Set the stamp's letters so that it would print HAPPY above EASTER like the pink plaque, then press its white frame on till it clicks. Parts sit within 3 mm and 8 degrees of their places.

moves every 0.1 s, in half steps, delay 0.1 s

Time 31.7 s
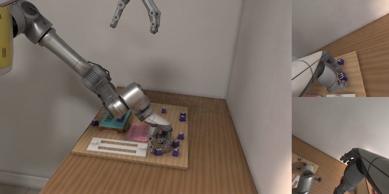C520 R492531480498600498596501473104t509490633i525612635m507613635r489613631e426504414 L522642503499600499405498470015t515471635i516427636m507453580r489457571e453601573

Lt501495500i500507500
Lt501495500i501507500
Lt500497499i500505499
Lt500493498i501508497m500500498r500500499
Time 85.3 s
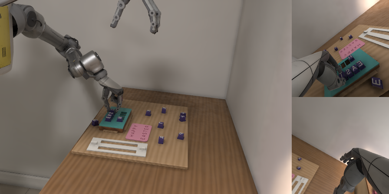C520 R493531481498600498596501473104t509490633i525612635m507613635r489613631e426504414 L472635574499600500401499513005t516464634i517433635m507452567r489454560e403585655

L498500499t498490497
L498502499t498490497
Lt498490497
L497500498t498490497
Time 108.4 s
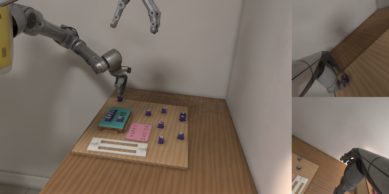C520 R493531481498600498596501473104t509490633i525612635m507613635r489613631e426504414 L477637635499600499473499404015t515471634i517427636m506453581r489457571e398573661

L496508500
L496508500
L496508500
L497508501
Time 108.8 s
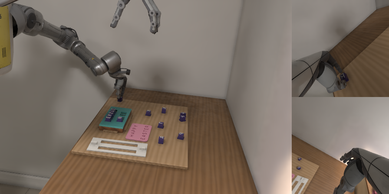C520 R493531481498600498596501473104t509490633i525612635m507613635r489613631e426504414 L477639635499600499472499404015t515471634i517427636m506453581r489457571e398574661

L497508501e504502500
L497506498
L497502498
hold
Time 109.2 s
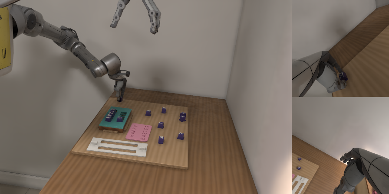C520 R493531481498600498596501473104t509490633i525612635m507613635r489613631e426504414 L477641635499600500473499404015t515471634i517427636m506453581r489457571e398575661

hold
Lt501497500i500504500
Lt501496500i500506500
hold
Lt500497501i500506500
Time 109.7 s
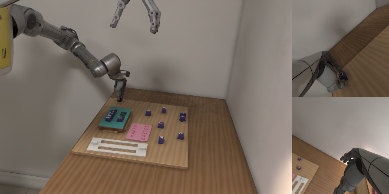C520 R493531481498600498596501473104t509490633i525612635m507613635r489613631e426504414 L476642635499600500473499404010t515468634i517432636m506453581r489457571e398575661

Lt500497501i500506500
Lt500500499i500502500
L498498499t500495498i501505498m500500499r500500499
Lt501490497i502509497m500500496r500500497
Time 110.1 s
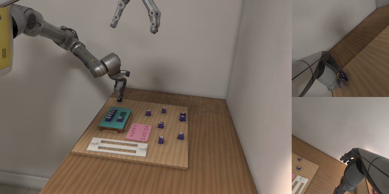C520 R492531481498600498596501473104t509490633i525612635m507613635r489613631e426504414 L476641635499600500473499404008t515468635i517434636m506453581r489457571e398575661

Lt501488497i502511496
Lt501488497r500500497
Lt501488497i501511496m500500497r500500497
Lt501488497m500500497r500500497
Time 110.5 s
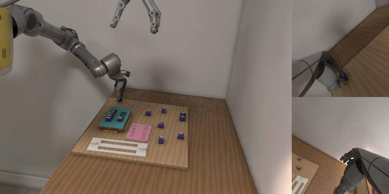C520 R493531481498600498596501473104t509490633i525612635m507613635r489613631e426504414 L477642635499600499473499404006t516467634i517436635m506453577r489457568e398575661

Lt501487497m500500497r500500497
Lt501487497m500500497r500499497
Lt501488497m500500497r500499497
L498490499
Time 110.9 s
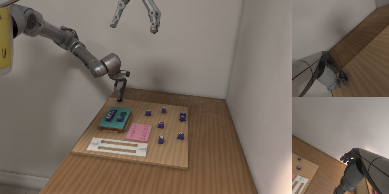C520 R493531481498600498596501473104t509490633i525612635m507613635r489613631e426504414 L477642635499600499473499404006t516466634i517435635m507452573r489456564e398575661

L497480498t501488497m500500497r500499497
L496466495
L498452492t501488497m500500497r500499498
L497448489500508500500t501488497m500499497r500498499
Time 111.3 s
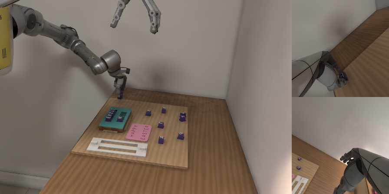C520 R493531481498600498596501473104t509490633i525612635m507613635r489613631e426504414 L476637635499600499473499404007t516467634i517435635m507452570r489455561e398573662

L495452481499520502500t501488497
L495460474499526502500t501488497r500499500e501460510
L495468469500530500500t501488497
L494476464500532500500t501488497
